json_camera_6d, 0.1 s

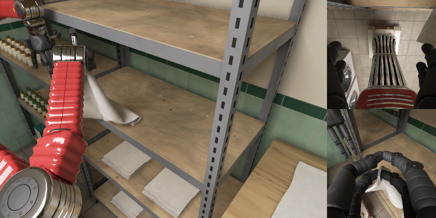R -275 -160 787, -22 -18 96, 97 -14 20, 0, tips 18 -2 147, 18 7 148, -18 4 145, -18 -9 149. L -479 -165 965, 0 82 58, 76 38 -53, 126, tips 18 74 147, 18 -74 147, -18 -74 147, -18 74 147. Camera 1580, 0 -82 -58
{"right": {"position": [-0.275, -0.160, 0.787], "rotation": [-0.102, -0.973, -0.206, 0.970, -0.143, 0.196], "gripper": 0.000, "thumb": [0.018, -0.002, 0.147], "index": [0.018, 0.007, 0.148], "middle": [-0.018, 0.004, 0.145], "ring": [-0.018, -0.009, 0.149]}, "left": {"position": [-0.479, -0.165, 0.965], "rotation": [0.649, -0.438, 0.622, 0.761, 0.376, -0.529], "gripper": 0.126, "thumb": [0.018, 0.074, 0.147], "index": [0.018, -0.074, 0.147], "middle": [-0.018, -0.074, 0.147], "ring": [-0.018, 0.074, 0.147]}}

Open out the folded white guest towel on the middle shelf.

{"right": {"position": [-0.272, -0.177, 0.750], "rotation": [-0.089, -0.964, -0.251, 0.968, -0.143, 0.206], "gripper": 0.000, "thumb": [0.018, 0.029, 0.124], "index": [0.018, -0.037, 0.112], "middle": [-0.018, -0.036, 0.115], "ring": [-0.018, 0.038, 0.113]}, "left": {"position": [-0.479, -0.165, 0.965], "rotation": [0.649, -0.439, 0.621, 0.761, 0.375, -0.529], "gripper": 0.126, "thumb": [0.018, 0.074, 0.147], "index": [0.018, -0.074, 0.147], "middle": [-0.018, -0.074, 0.147], "ring": [-0.018, 0.074, 0.147]}}
